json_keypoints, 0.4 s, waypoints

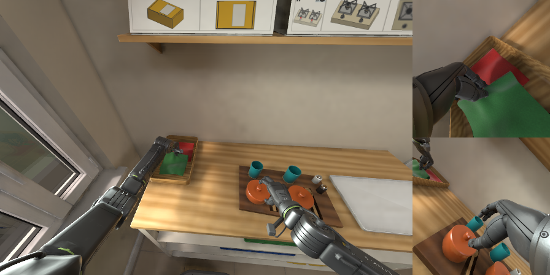R 407 -202 1018, 46 8 -88, 87 15 47, 52, tips 12 7 105, 20 72 105, 5 72 105, -9 34 55, -18 33 50. L 672 219 903, 2 0 -100, -100 3 -2, 0, tips 12 -32 105, 20 -43 106, 4 -45 107, -9 -36 47, -18 -35 43. Base. Head 4 42. Camera 137 5 1529, 74 5 -67, 7 -100 0
{"right": {"points": [351.9, -211.1, 1124.5, 375.7, -207.3, 1001.5, 438.8, -196.1, 1035.4], "thumb": [12.4, 6.8, 104.8], "index": [19.9, 71.8, 105.2], "middle": [5.4, 71.9, 105.3], "ring": [-8.5, 33.9, 55.2], "little": [-17.7, 32.8, 50.0]}, "left": {"points": [669.3, 218.4, 1023.0, 661.6, 218.8, 902.8, 681.6, 218.3, 903.2], "thumb": [11.5, -32.5, 104.9], "index": [20.1, -42.5, 105.7], "middle": [3.8, -45.0, 106.6], "ring": [-8.5, -35.8, 46.8], "little": [-18.1, -35.0, 42.8]}, "base": [0.0, 0.0, 0.000], "head": [0.070, 0.732]}

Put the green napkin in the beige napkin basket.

{"right": {"points": [351.8, -211.2, 1124.5, 375.8, -207.4, 1001.5, 438.7, -196.3, 1035.4], "thumb": [12.5, 7.3, 104.7], "index": [19.9, 72.0, 105.2], "little": [-17.4, 32.8, 49.3]}, "left": {"points": [676.0, 219.1, 1015.3, 665.5, 219.6, 895.4, 685.5, 219.0, 895.3], "thumb": [14.3, -49.3, 98.3], "index": [17.3, -33.0, 102.3], "middle": [4.1, -35.3, 101.5], "ring": [-9.0, -35.3, 47.2], "little": [-17.6, -34.2, 43.7]}, "base": [0.1, 0.0, 0.000]}
